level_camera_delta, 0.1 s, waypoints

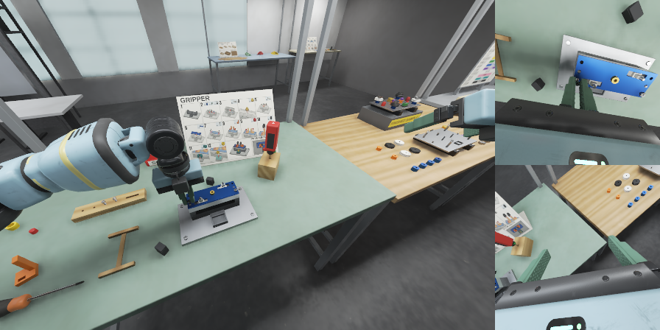R 423 173 326, 10 70 71, 99 0 -15, 110. L -172 385 303, -1 100 2, 93 0 37, 10. Base. Head 0 40. Camera 488, 0 64 76, 100 0 0

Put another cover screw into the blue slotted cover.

R499500500 L499510500499500500490 B500500500 E501500
